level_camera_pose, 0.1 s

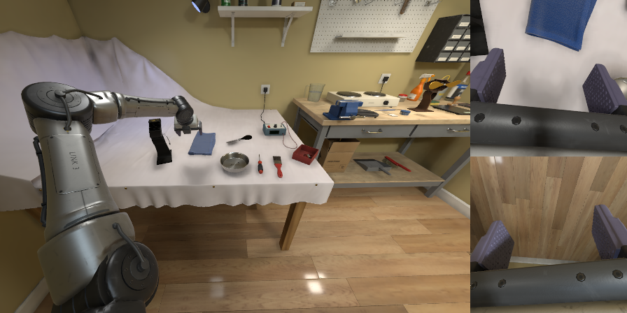R 443 274 -134, 0 100 0, 34 0 -94, 94. L -222 329 710, -7 82 57, 99 0 12, 93. Base. Head 70 34. Camera 509, 0 56 83, 100 0 0
R611569217500600500534500406094 L445582427493582557599500512093 B500500500 E500500

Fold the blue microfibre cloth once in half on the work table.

done
